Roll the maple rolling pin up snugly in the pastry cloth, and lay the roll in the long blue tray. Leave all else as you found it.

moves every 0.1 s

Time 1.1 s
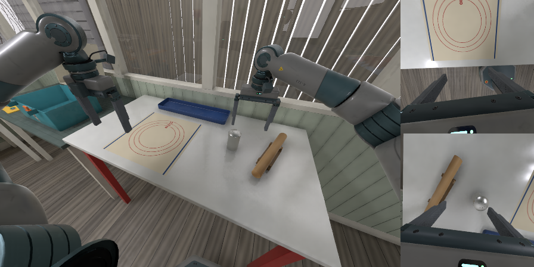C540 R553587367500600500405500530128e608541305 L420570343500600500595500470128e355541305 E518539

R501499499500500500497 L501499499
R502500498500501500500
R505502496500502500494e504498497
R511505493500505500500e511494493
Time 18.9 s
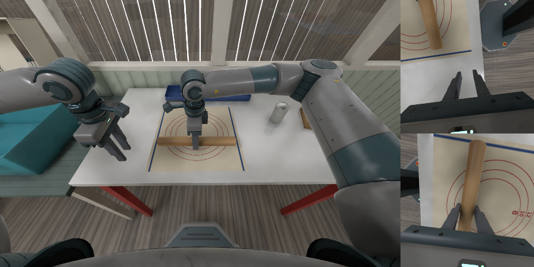C550 R495614334500600500499500600041e579544337 L433598311500600500502500400035e352543293 E500549

hold
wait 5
L501498498
hold
hold
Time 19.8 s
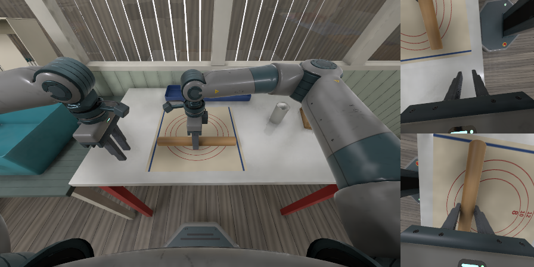C550 R495614334500600500499500600041e579544337 L433598311500600500502500400030e352543293 E500549

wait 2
R500500499
R500501499
R500502499
R500502499
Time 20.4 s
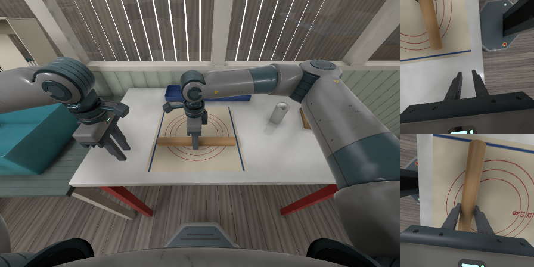C550 R494614334500600500499500600041e579545337 L433598311500600500502500400030e352543293 E500549

R500503499
R500503499
R501503499
R501503499
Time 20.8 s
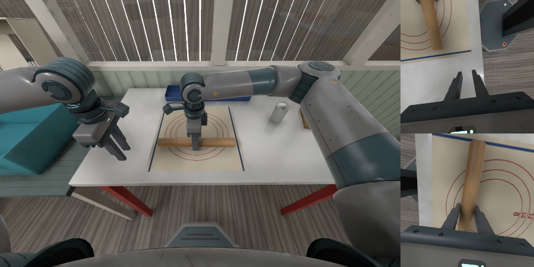C550 R494616334500600500499500600041e579545337 L433598311500600500502500400030e352543293 E500549

R502503498
R501503498
R501504499
R501504499
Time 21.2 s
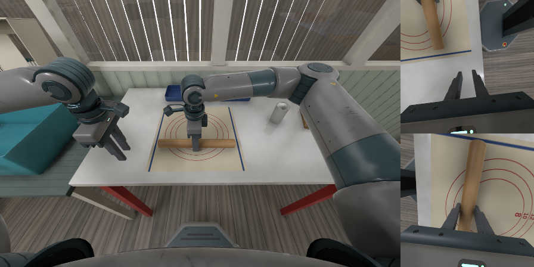C550 R494617334500600500499500600041e579547337 L433598311500600500502500400030e352543293 E500549

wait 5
R501500499
R501500500
R501501500
R501502500
R501498499
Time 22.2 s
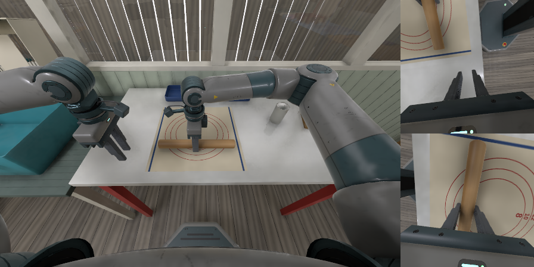C550 R494618334501600500499500600041e579547338 L433598311500600500502500400030e352543293 E500549

hold
hold
hold
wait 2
R501498499500499501514
